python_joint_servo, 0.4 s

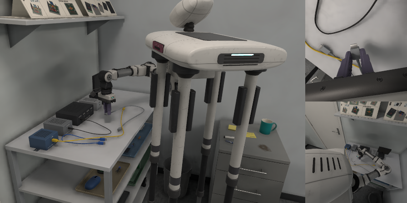R joints -4 91 -88 120 95 -91 3, 417 372 82, -5 -3 -100, 86 51 -6, 19. Torso joints 608. Base. Camera -950 537 686, 89 -29 -36, -30 -95 4
arm.servo_j([-0.064, 1.583, -1.532, 2.089, 1.661, -1.595, 0.047])
arm.gripper.move(0.019)
torso.move(0.608)
base.move(0.000, 0.000, 0.000)

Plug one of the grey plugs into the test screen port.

arm.servo_j([0.013, 1.600, -1.535, 2.027, 1.638, -1.585, 0.143])
arm.gripper.move(0.000)
